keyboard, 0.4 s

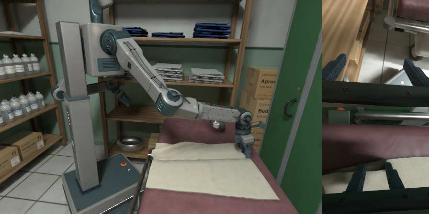R 444 501 762, 26 97 0, 0 0 -100, 38. L -252 447 1381, 73 69 -1, -1 0 -100, 110. Camera 1199, 1 33 95, 100 -2 0

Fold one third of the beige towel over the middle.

R> f4
